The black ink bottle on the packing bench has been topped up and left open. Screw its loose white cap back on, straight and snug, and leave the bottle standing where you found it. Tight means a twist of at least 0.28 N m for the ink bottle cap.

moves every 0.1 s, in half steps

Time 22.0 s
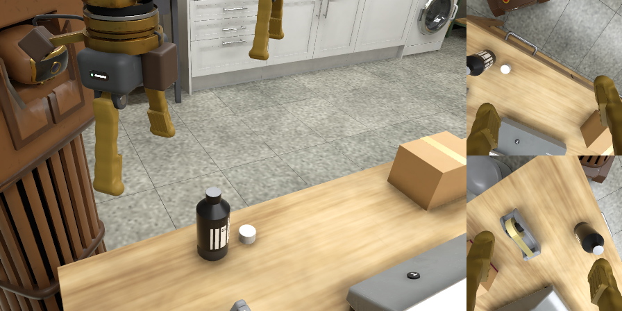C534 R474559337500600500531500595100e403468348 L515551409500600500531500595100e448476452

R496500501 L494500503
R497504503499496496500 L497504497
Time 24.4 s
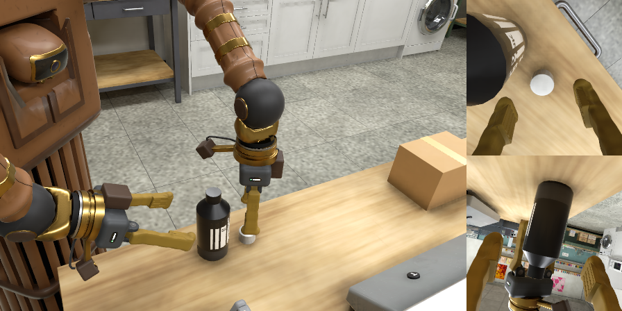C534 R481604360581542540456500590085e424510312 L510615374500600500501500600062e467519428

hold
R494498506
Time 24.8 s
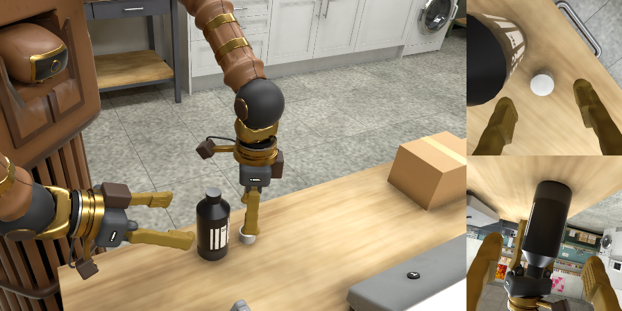C534 R481604360581542540456500590085e424510312 L510615374500600500501500600062e467519428

hold
R500500503 L494500503
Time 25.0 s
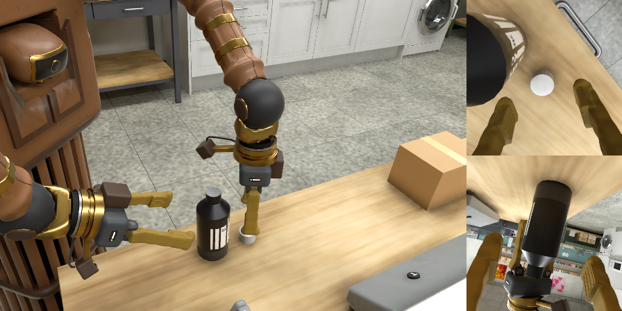C534 R481604360581542540456500590085e424510313 L510615374500600500501500600062e467519428

R517508512 L494510503
R539518523 L494526503
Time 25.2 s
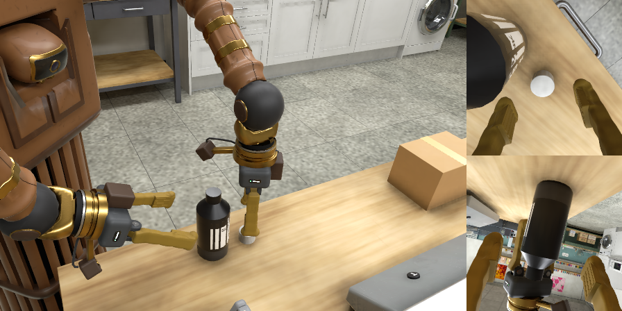C534 R483605361581542540456500590085e425510313 L510616374500600500501500600062e467520428

R563530534 L493542504
R574536539 L493550504
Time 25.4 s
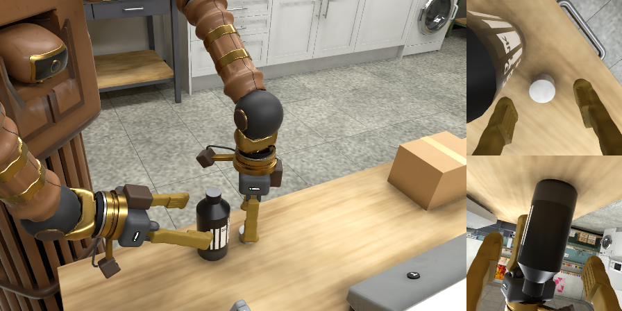C534 R490608364581542540456500590085e429513316 L510620375500600500501500600062e467523427

R564530535 L493544504500500500500
R545522526 L496532504
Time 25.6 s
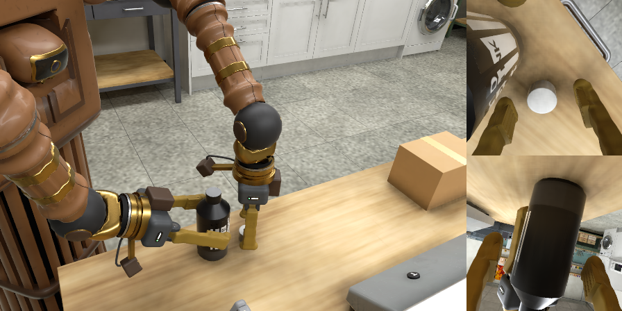C534 R495610366581542540455500590085e433516320 L510624374500600500501500600062e468526426

R522510515
R507504507 L493504504
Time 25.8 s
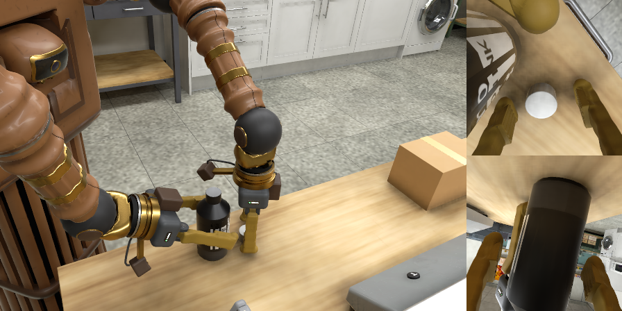C534 R498612368581542540456500590085e435518322 L511626375500600500501500600062e468528426

hold
R497498503500500500461 L493498504500500500460
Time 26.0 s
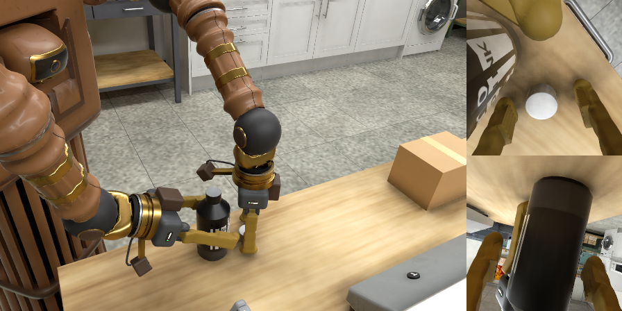C534 R498612368581542540456500590085e435518322 L510626375500600500501500600062e468528426

L493496504500500500460
L493496504500500500460
